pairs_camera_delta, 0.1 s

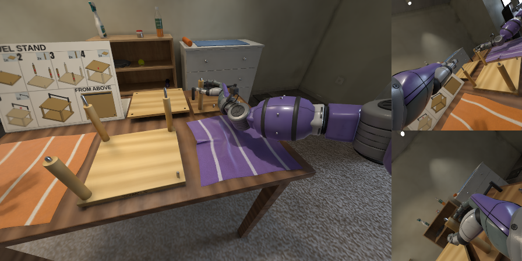R 25 -179 574, -87 -33 38, 50 -59 63, 41, tips 15 19 125, 21 74 126, 4 75 126, -12 76 122. L -438 14 211, 18 50 85, -43 81 -39, 29, tips 56 -104 74, 27 -143 97, 5 -153 102, -17 -145 98. Base. Head -12 40. Camera 349, 0 -77 -64

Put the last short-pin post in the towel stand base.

R: position x=+0 y=+0 z=+0 grip=-10 thumb thumb_x=+0 thumb_y=+6 thumb_z=+0 index index_x=+0 index_y=-6 index_z=+0 middle middle_x=+0 middle_y=-6 middle_z=+0 ring ring_x=+0 ring_y=-5 ring_z=+0 | L: position x=+0 y=+0 z=+0 grip=+1 thumb thumb_x=+0 thumb_y=+0 thumb_z=+0 index index_x=+0 index_y=-1 index_z=-1 middle middle_x=+0 middle_y=+0 middle_z=+0 ring ring_x=+0 ring_y=+0 ring_z=+0
